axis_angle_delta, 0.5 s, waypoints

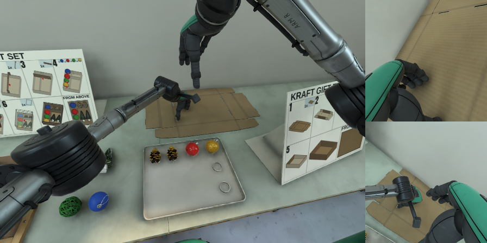R 479 -127 304, 0 0 -100, 100 0 0, 96, tips 15 -12 123, 21 106 124, 4 106 125, -13 107 122, -28 104 102. L 637 -157 17, 1 0 -100, -76 65 -1, 67, tips 15 -6 124, 21 -88 126, 4 -88 125, -12 -89 121, -28 -90 109. Base. Head -14 38. Camera 143 -21 483, 67 -19 -72, -24 -97 3

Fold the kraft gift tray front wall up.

right position: 0.1 0.0 0.0
left position: 0.1 4.6 -0.5; rotation: 0.52 0.85 0.02 0.5; gripper: 6.9; thumb: 0.0 0.1 0.0; index: 0.0 0.0 0.0; middle: -0.1 -0.1 0.0; ring: 0.0 0.0 0.0; little: 0.0 0.0 0.0
base: 0.0 0.0 0.0
